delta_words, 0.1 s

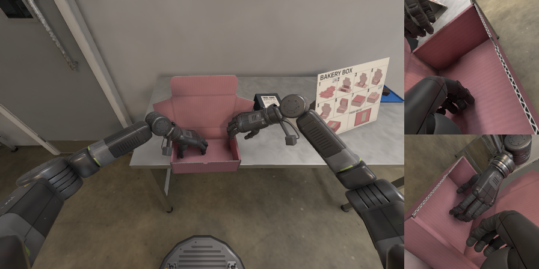R 148 491 406, -10 96 25, -99 -10 -2, 41, tips 15 20 124, 21 76 125, 4 75 125, -13 76 122, -28 77 110. L -40 581 386, 1 100 1, -98 1 -21, 75, tips 16 0 124, 21 -90 125, 4 -90 125, -13 -91 122, -27 -91 109. Base. Head 0 48. Camera 1398, 0 76 65, 100 0 0

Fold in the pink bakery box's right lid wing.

R right 58 up 22 away 9 tipnear 8 cw 6 tipleft 12 open 29t500483500i500517500m500517500r500516500l500516498 L left 3 down 13 near 1 tipaway 0 close 3t499497501i500501500m500499501r500500500l500498500 B500500500 E499499
